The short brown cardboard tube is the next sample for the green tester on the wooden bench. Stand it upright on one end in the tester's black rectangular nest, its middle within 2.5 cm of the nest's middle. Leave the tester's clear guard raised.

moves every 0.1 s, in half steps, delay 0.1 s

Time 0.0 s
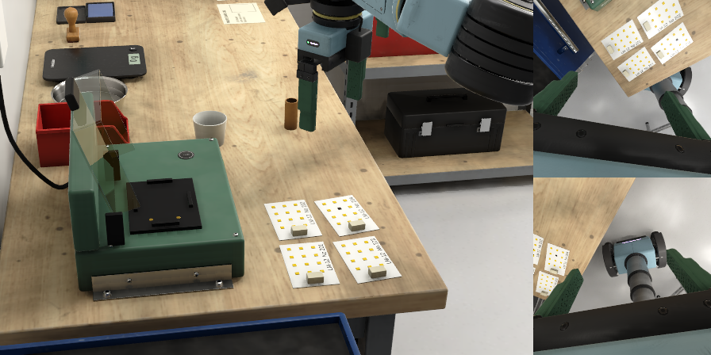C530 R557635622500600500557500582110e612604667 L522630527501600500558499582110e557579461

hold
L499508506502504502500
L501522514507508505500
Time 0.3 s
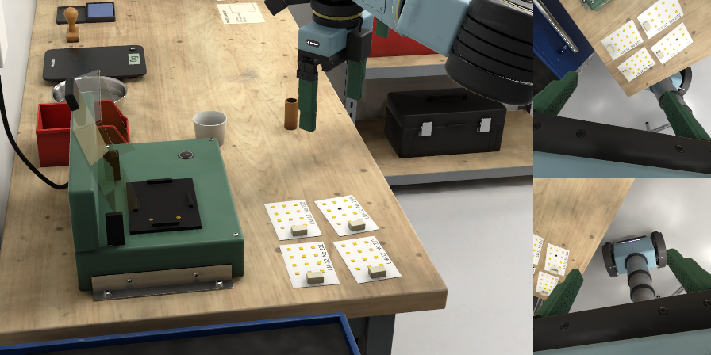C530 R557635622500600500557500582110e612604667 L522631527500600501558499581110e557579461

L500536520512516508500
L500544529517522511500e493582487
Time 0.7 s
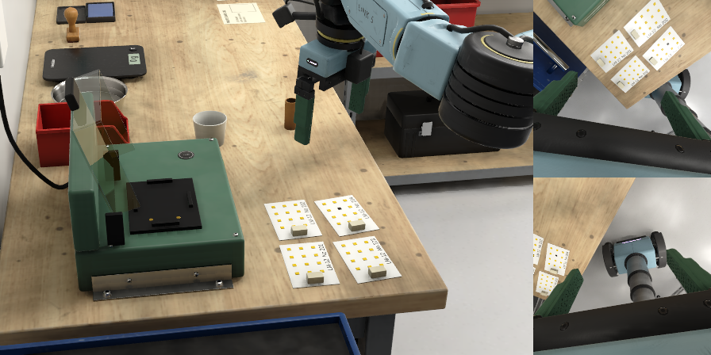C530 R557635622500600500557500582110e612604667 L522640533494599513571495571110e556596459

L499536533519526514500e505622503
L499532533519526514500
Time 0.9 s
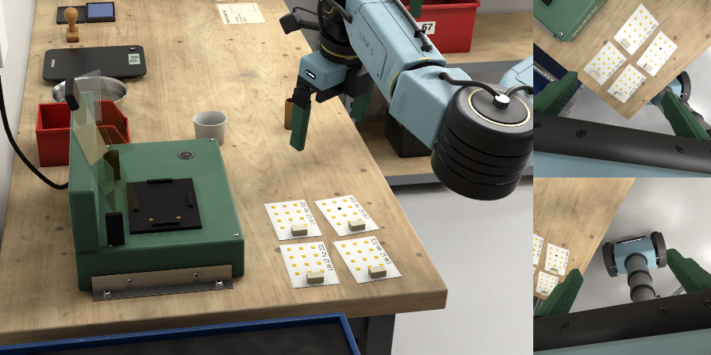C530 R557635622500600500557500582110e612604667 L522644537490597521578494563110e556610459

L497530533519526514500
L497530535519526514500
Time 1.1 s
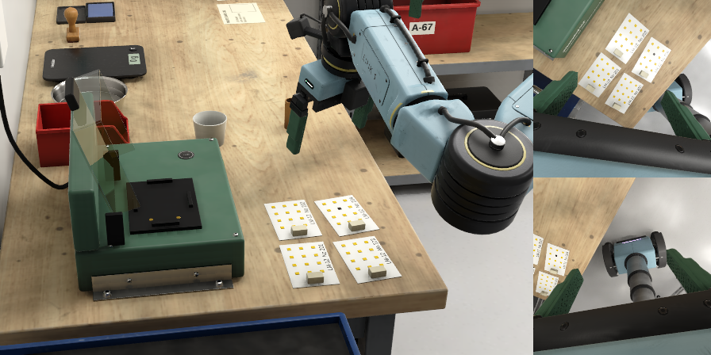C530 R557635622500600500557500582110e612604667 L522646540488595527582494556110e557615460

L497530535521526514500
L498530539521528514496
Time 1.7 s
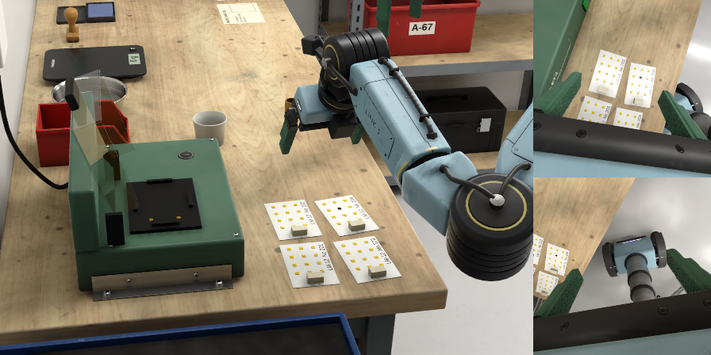C530 R557635622500600500557500582110e612604667 L520657556486583554596499527102e561634464

L483542589505504503500e465550570
L483538595502500500494e463556587
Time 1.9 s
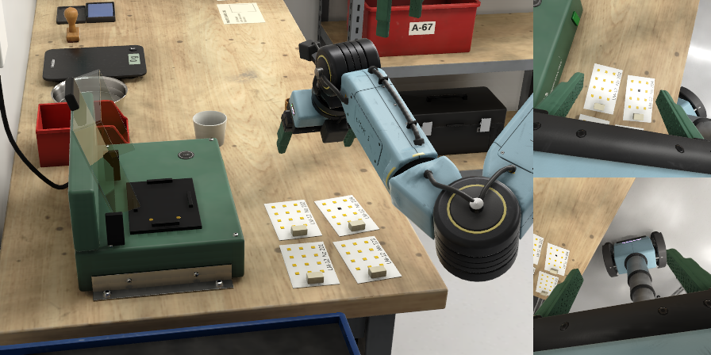C530 R557635622500600500557500582110e612604667 L518662566486582556597500524096e557640472

L481532600
L482526602500500500495
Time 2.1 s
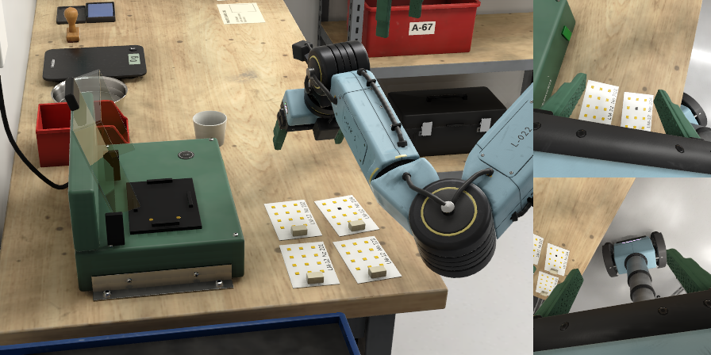C530 R557635622500600500557500582110e612604667 L517665574487582556597500524090e555643477

L480518604
L482514604500498500495
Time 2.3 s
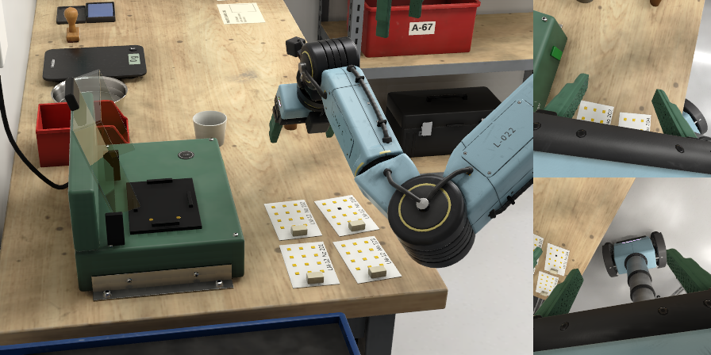C530 R557635622500600500557500582110e612604667 L514668589487582556597500523085e550649494

L485512605
L484512603500498500497
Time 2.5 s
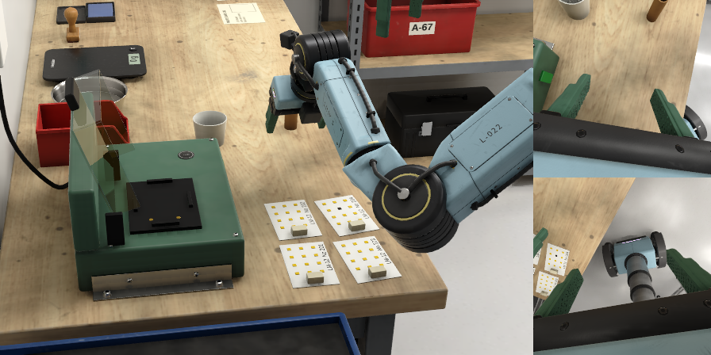C530 R557635622500600500557500582110e612604667 L513669601487582556597500523080e547651505

L488512602
L494512603
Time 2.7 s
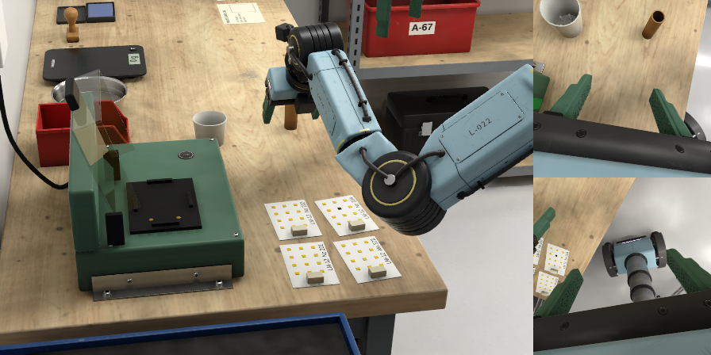C530 R557635622500600500557500582110e612604667 L511670612487582556597500523077e546652516

L501516594
L508520580
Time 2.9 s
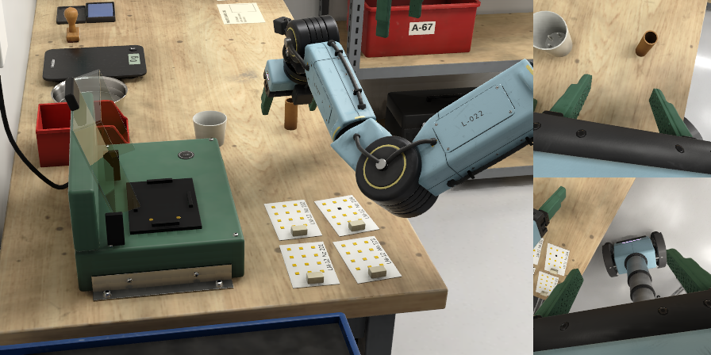C530 R557635622500600500557500582110e612604667 L511671621487582556597500523077e546652522

L510520561
L511516543
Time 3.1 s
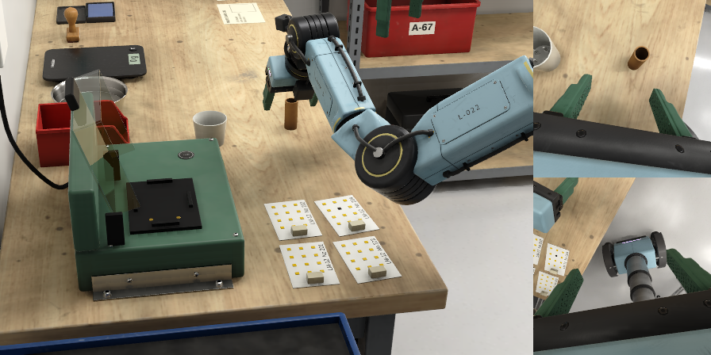C530 R557635622500600500557500582110e612604667 L513674630486582556597500523077e547652533

L509510523
L504506507
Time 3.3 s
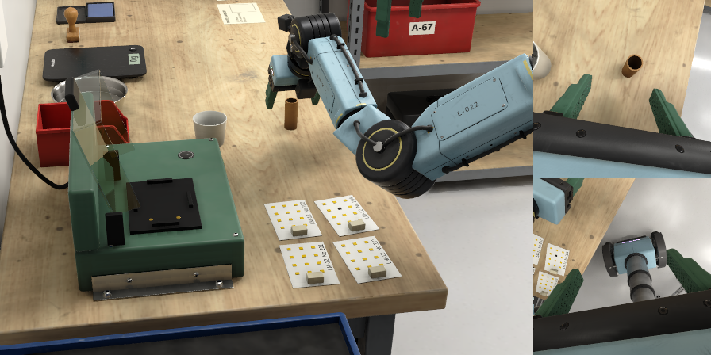C530 R557635622500600500557500582110e612604667 L514675633486582556597500524077e547652535

hold
hold
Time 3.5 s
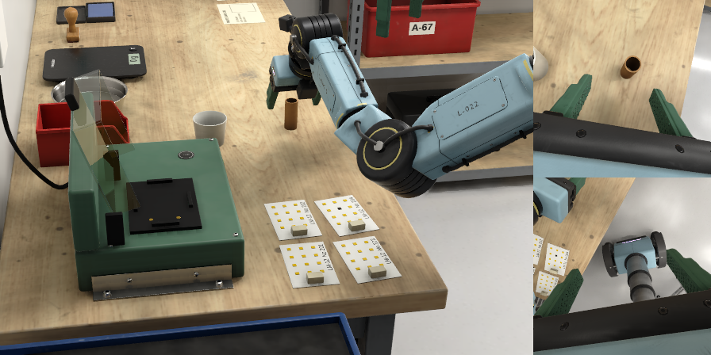C530 R557635622500600500557500582110e612604667 L514675633486582556597500524077e547652535

L500502502
L500508512
L501518526500500500487
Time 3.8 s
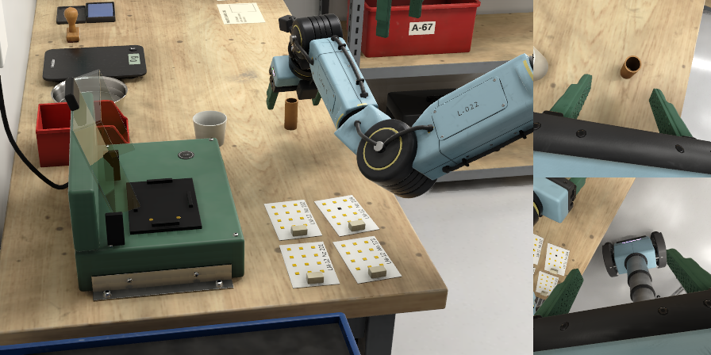C530 R557635622500600500557500582110e612604667 L514676634486582556597500524077e548652536

L502532538
L499540545500500500480
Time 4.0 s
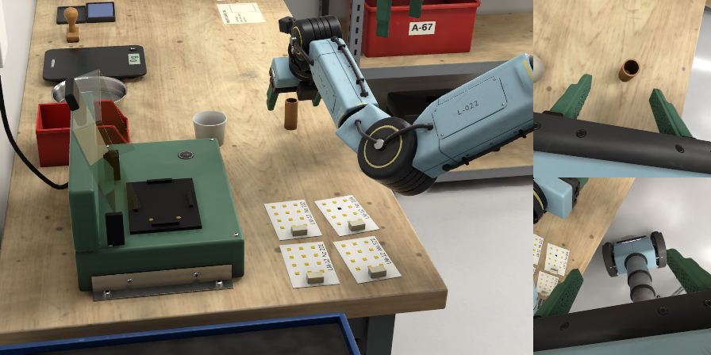C530 R557635622500600500557500582110e612604667 L514678637486582556597500524065e549652540

L498540539
L496536529
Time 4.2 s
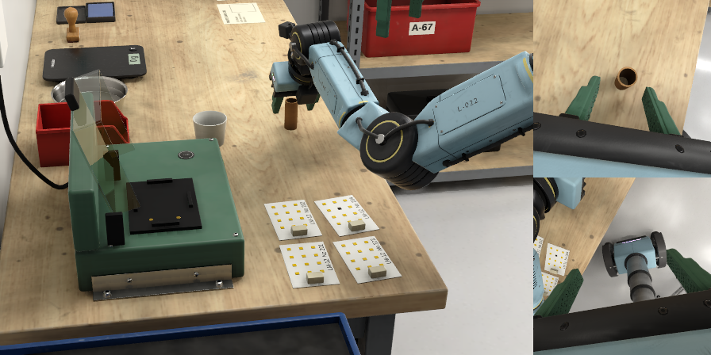C530 R557635622500600500557500582110e612604667 L514683642487582556597500524052e550652544

L496528519
L498518513
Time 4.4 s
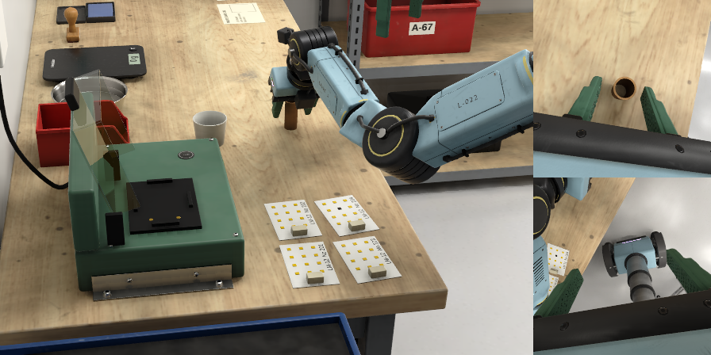C530 R557635622500600500557500582110e612604667 L513687645487582556597500524052e551652547

L499510506
L500504502500500500503
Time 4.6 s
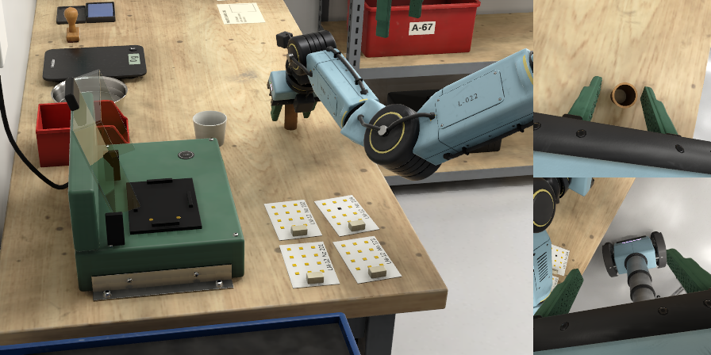C530 R557635622500600500557500582110e612604667 L513688647487582556597500524052e551652547

L500500500
L500500500500500500469
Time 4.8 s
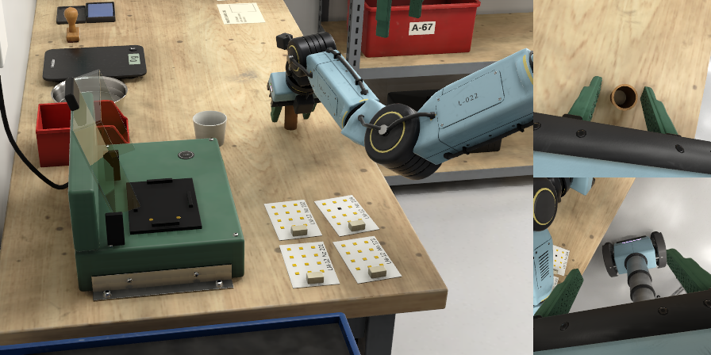C530 R557635622500600500557500582110e612604667 L513689647487582556597500524055e552652548

hold
L500500500
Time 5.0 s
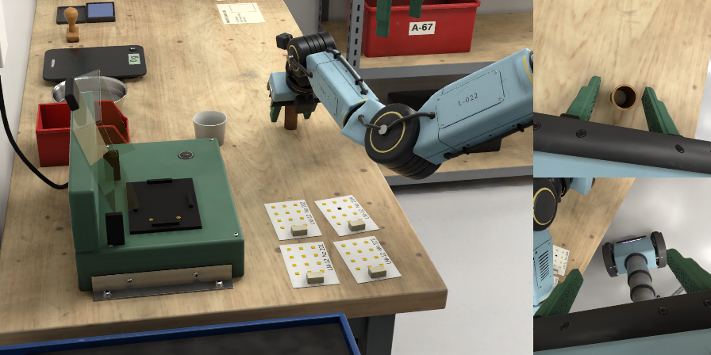C530 R557635622500600500557500582110e612604667 L513689647486582556597500524047e552652548

hold
hold
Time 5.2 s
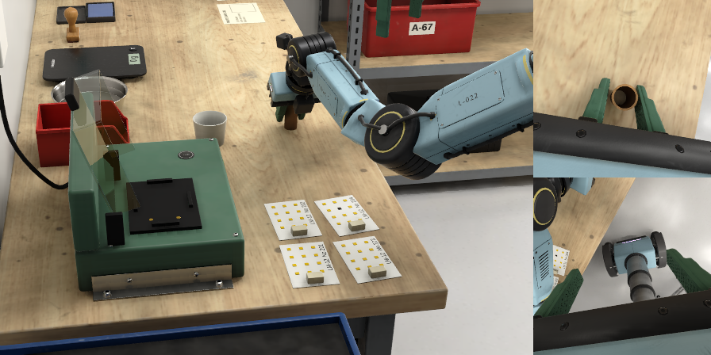C530 R557635622500600500557500582110e612604667 L513689647486582556597500524025e552652548

hold
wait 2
L500486500
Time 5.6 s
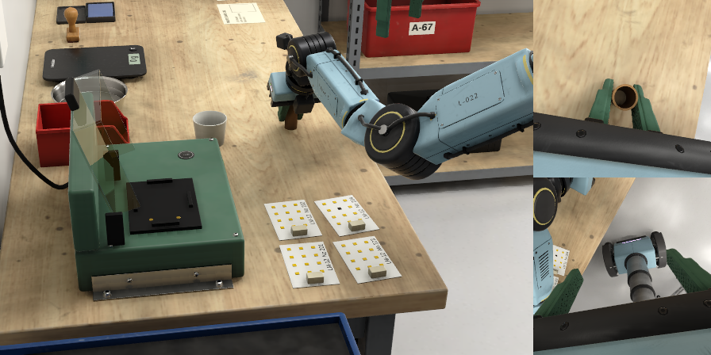C530 R557635622500600500557500582110e612604667 L513689647487582556597500524024e552652548

L498470498
L495448495
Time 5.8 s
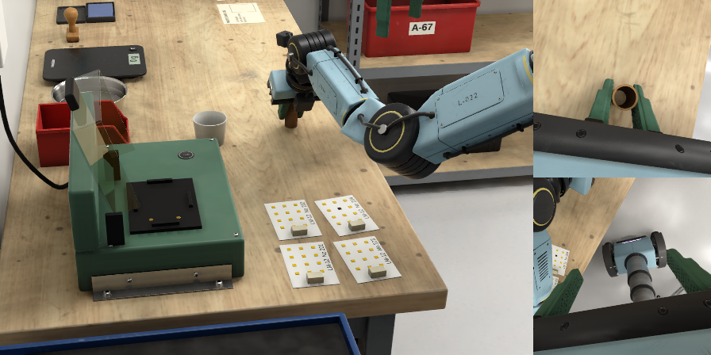C530 R557635622500600500557500582110e612604667 L513686647486582556597500524024e551651547

L494432489500498500500
L487420476500490500500
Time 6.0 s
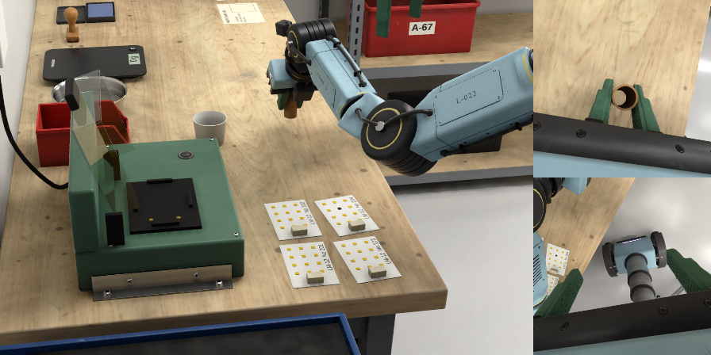C530 R557635622500600500557500582110e612604667 L513678645486582556597500524024e549649547

L478414462500480500500
L471418449500472500500
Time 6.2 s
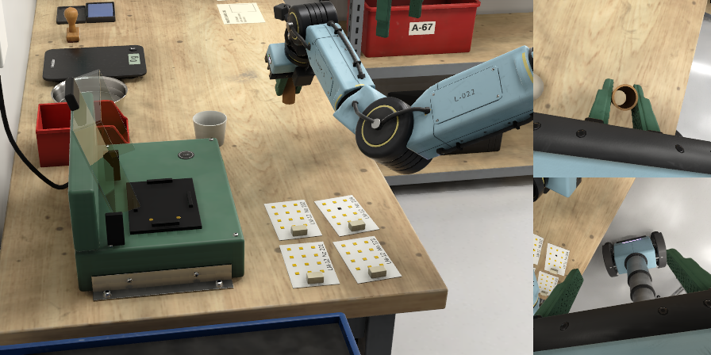C530 R557635622500600500557500582110e612604667 L510668641482582555595500532024e546647544

L466432442500468500500
L463446436500466500500
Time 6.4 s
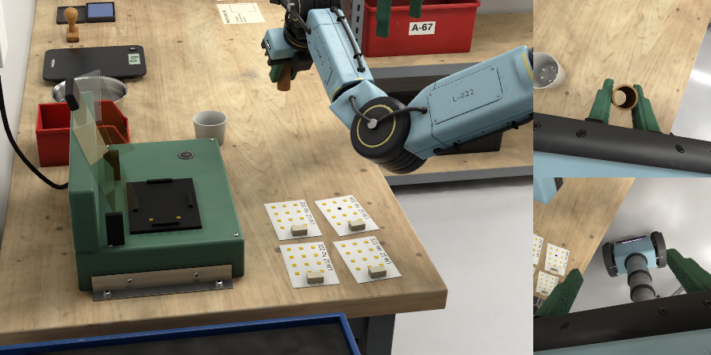C530 R557635622500600500557500582110e612604667 L506661635475582552590500543024e544646541

L465458436500466500500
L465468436500464500500
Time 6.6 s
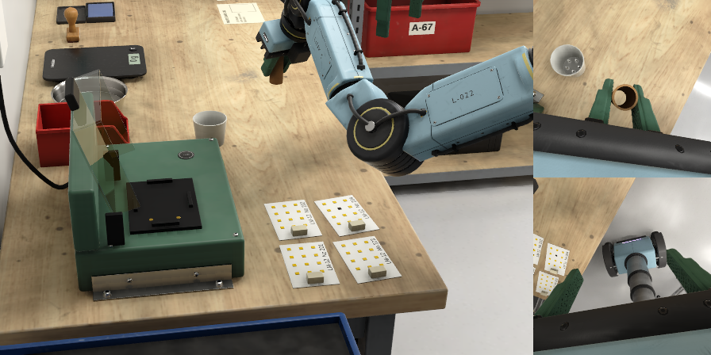C530 R557635622500600500557500582110e612604667 L502656627469582548584500554024e543645537

L464474434500464500500
L465480436500466500500
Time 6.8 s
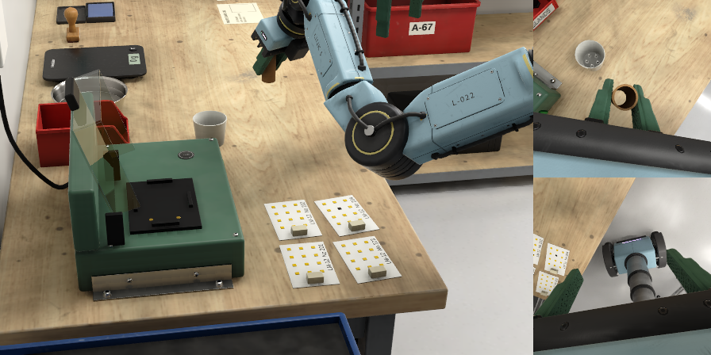C530 R557635622500600500557500582110e612604667 L498653620462582544575500566024e542645534

L465484436498464500500
L464486434498464500500
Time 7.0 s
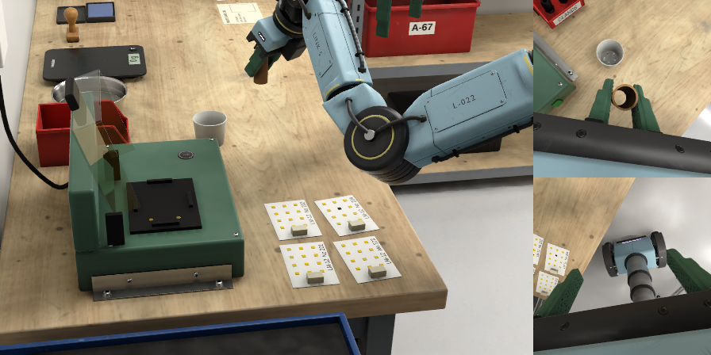C530 R557635622500600500557500582110e612604667 L494651613456582538566500575024e541645531

L466488435500466500500
L466492433500466500500
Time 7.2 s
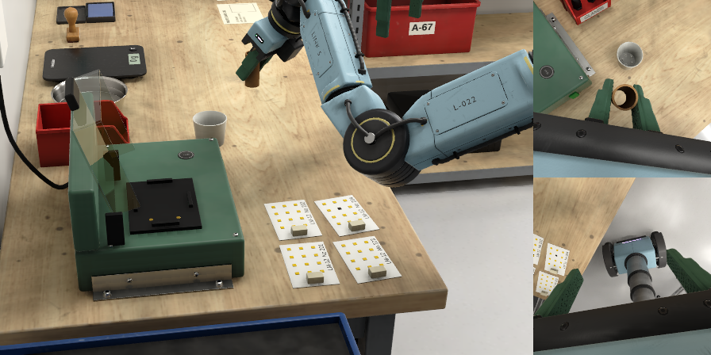C530 R557635622500600500557500582110e612604667 L491650606452582532555500583024e541645529

L466496431500464500500
L465498430500464500500
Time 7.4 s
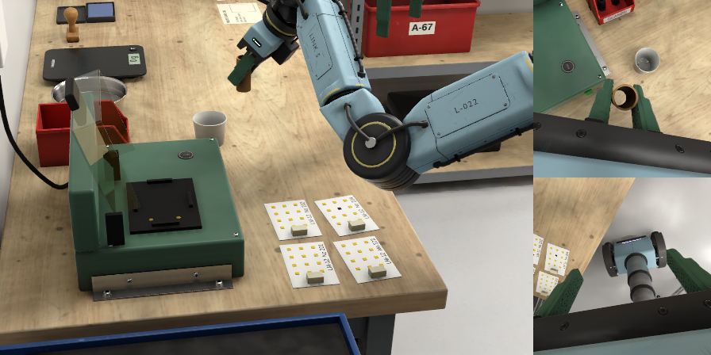C530 R557635622500600500557500582110e612604667 L487649598448582525543500590024e541645526

L465500430498464500500
L462502424498464500500
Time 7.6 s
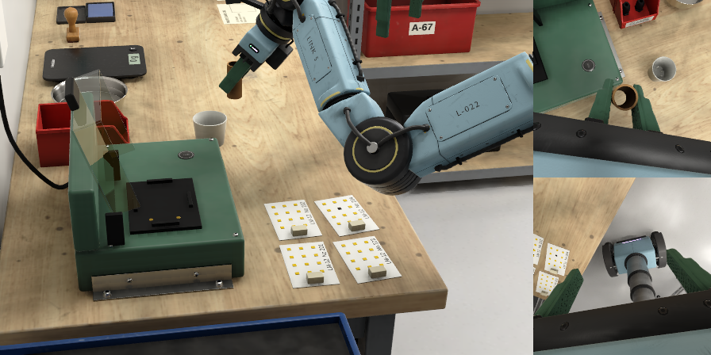C530 R557635622500600500557500582110e612604667 L483649590445582517530500595024e541645523

L461506420500466500500
L460508412500466500500
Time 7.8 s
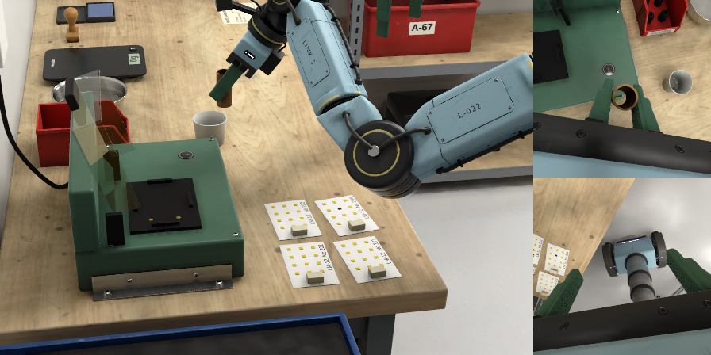C530 R557635622500600500557500582110e612604667 L478650581443582510517500598024e541645520

L457512407500468500500
L454516405500476500500
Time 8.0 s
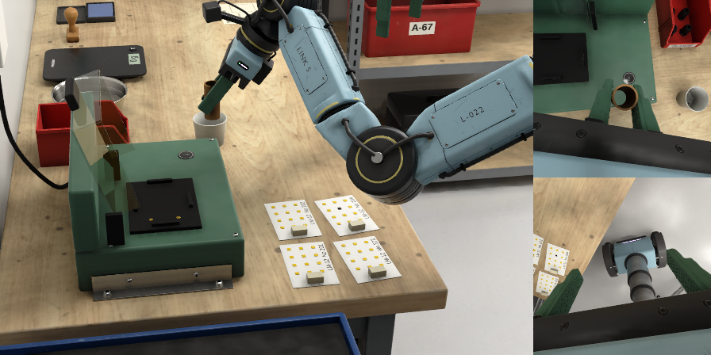C530 R557635622500600500557500582110e612604667 L474651571443582503505500600024e541645515

L455522407498486500500e505494442
L458526413498494500500
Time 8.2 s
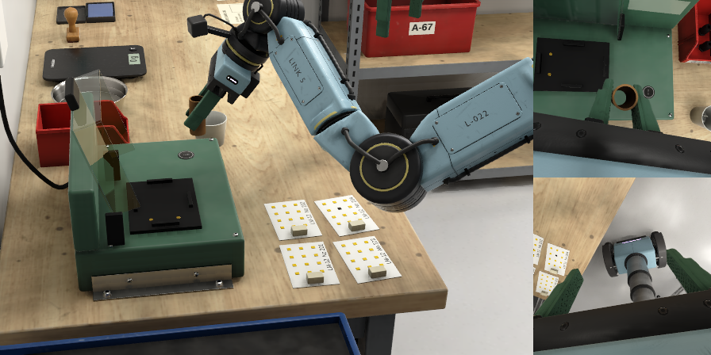C530 R557635622500600500557500582110e612604667 L469654561443582499499500600024e541644509

L459528419
L466530433
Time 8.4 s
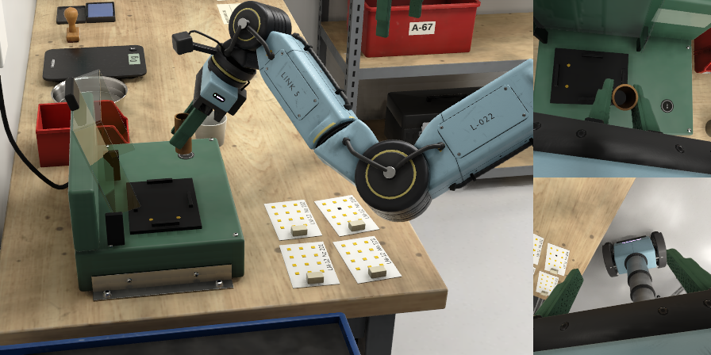C530 R557635622500600500557500582110e612604667 L464657552443582499498500600024e542644503

L475530446
L482526463500500502500
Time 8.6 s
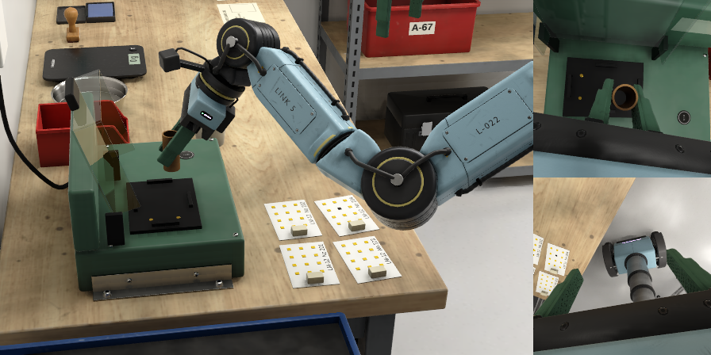C530 R557635622500600500557500582110e612604667 L461661546443582499498500600024e544644499

L489520478
L496512491
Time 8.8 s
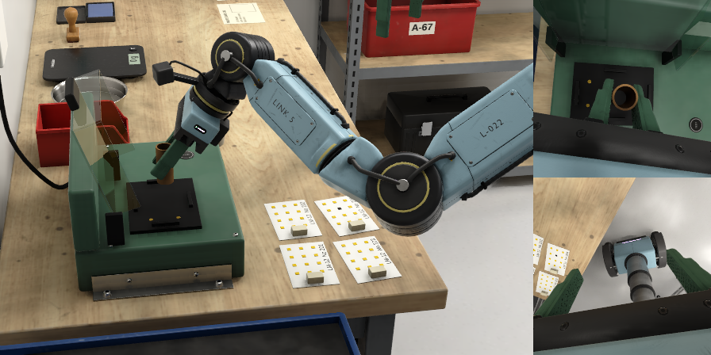C530 R557635622500600500557500582110e612604667 L460663543443582499498500600024e545645498

hold
hold
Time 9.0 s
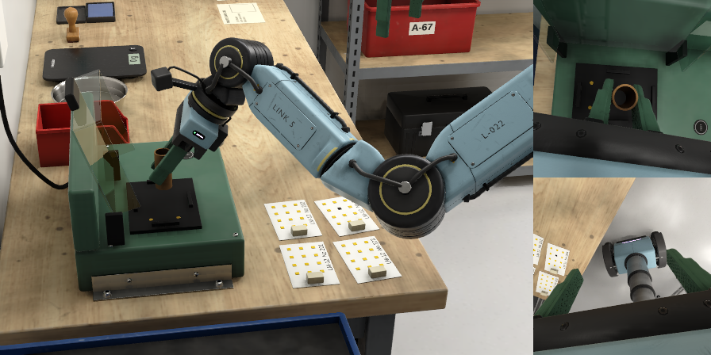C530 R557635622500600500557500582110e612604667 L460663543442582499498500600024e545645497

L498510500
L498520500
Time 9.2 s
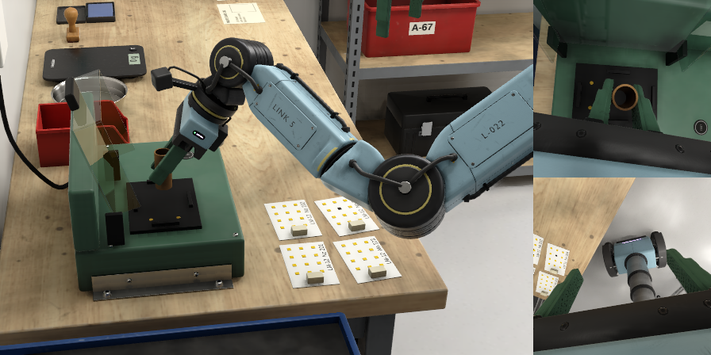C530 R557635622500600500557500582110e612604667 L459664543442582499498500600024e545645498

L498524500
L498524500
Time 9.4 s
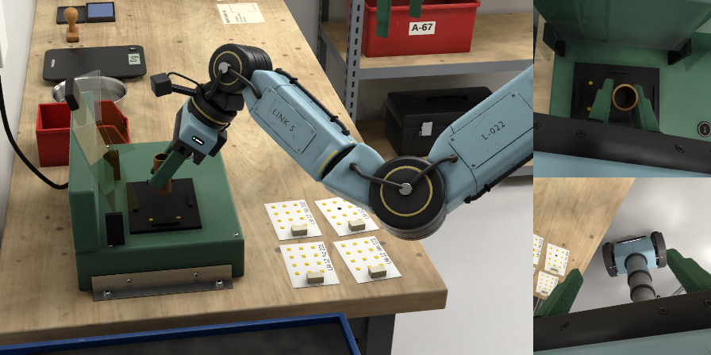C530 R557635622500600500557500582110e612604667 L459667543442582499498500600024e545646498

L498522500
L498518500
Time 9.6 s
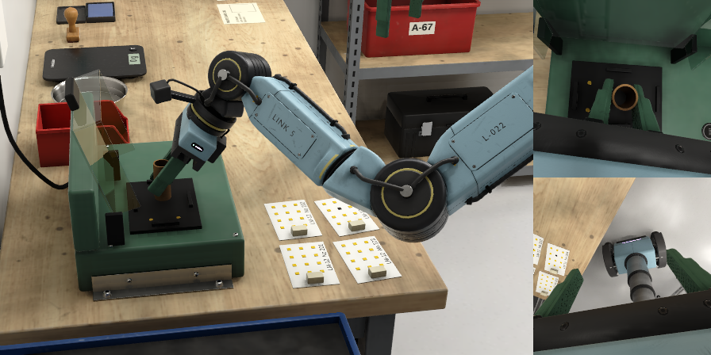C530 R557635622500600500557500582110e612604667 L459669543442582499498500600024e546647498

L498512500
L500508500
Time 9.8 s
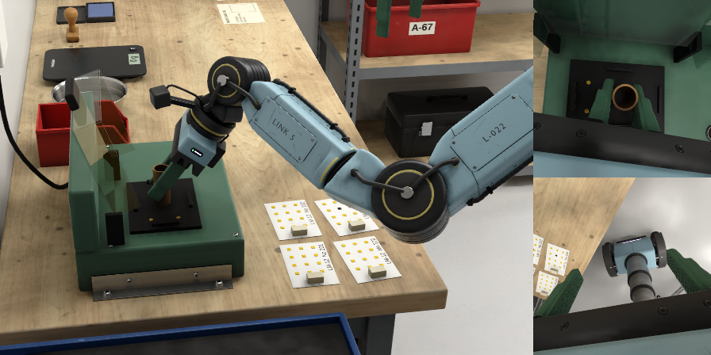C530 R557635622500600500557500582110e612604667 L459671543442582499498500600024e546647498

hold
hold
L500504500500500498520
